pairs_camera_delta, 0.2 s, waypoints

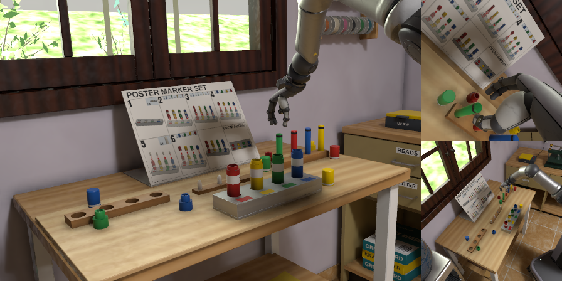R 205 -55 1220, 4 98 21, -50 -16 85, 39, tips 13 14 104, 20 65 105, 6 65 105, -8 34 56. Base. Camera 365, -4 -98 -21

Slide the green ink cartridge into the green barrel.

position x=+1 y=+14 z=+13 rotation rx=+0.2 ry=+1.1 rz=+0.3 grip=+1 thumb thumb_x=+0 thumb_y=+0 thumb_z=+0 index index_x=+1 index_y=+1 index_z=+0 middle middle_x=+0 middle_y=+0 middle_z=+0 ring ring_x=+0 ring_y=+0 ring_z=+0 | base forward=+0 left=+0 turn_left=+0.0
